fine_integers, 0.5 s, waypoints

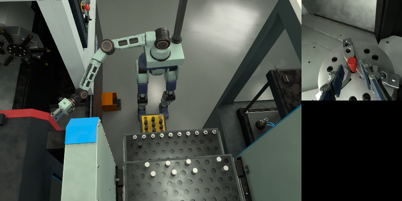R 471 -770 260, 67 -74 0, 0 0 -100, 40. Base. Camera 1144 -276 1723, -46 10 -88, 13 99 4
47100,-77014,25982,-6941,17953,-17947,3997,0,0,0

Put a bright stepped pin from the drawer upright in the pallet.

45952,-73466,26345,-7336,17913,-17855,3998,-24,1,0
